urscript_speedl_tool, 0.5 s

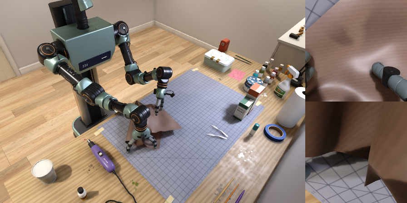R -23 902 578, 3 99 -11, 96 0 29, 126, tips 0 -71 145, 12 81 143, -12 69 146. L 64 865 812, -12 89 -43, -23 -45 -86, 81, tips 0 30 145, 12 -69 147, -12 -66 148. Camera 916, 3 70 72, 100 -4 0

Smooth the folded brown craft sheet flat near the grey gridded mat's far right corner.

speedl(in_tool([0.000, 0.000, 0.000, 0.00, 0.00, 0.00]), a=5) # right
rq_move(0) # right
set_thumb([0.000, 0.000, 0.000]) # right
set_index([0.000, 0.000, 0.000]) # right
set_middle([0.000, 0.000, 0.000]) # right
speedl(in_tool([0.000, 0.000, 0.000, 0.00, 0.00, 0.00]), a=5) # left
rq_move(87) # left
set_thumb([0.000, 0.000, 0.000]) # left
set_index([0.000, 0.000, 0.000]) # left
set_middle([0.000, 0.000, 0.000]) # left
